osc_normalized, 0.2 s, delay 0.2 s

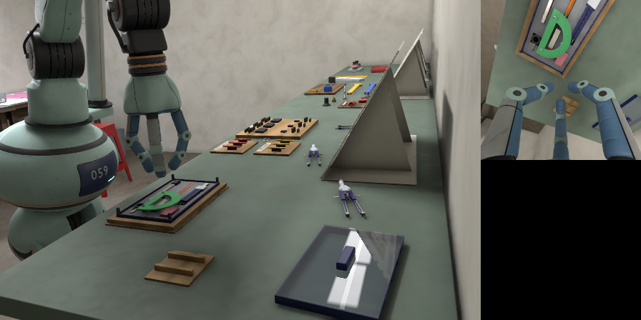R 424 -272 117, 1 0 -100, 100 -1 1, 27, tips 0 -21 147, 18 11 146, -19 11 147. Base. Camera 817 -849 316, -38 88 -28, 92 37 -7

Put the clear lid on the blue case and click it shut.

[0.000, 0.000, 0.000, 0.000, 0.000, 0.000, 0.62, 0.000, 0.000, 0.000, 0.000, 0.000, 0.000, 0.000, 0.000, 0.000, 0.087, -0.201, 0.000]
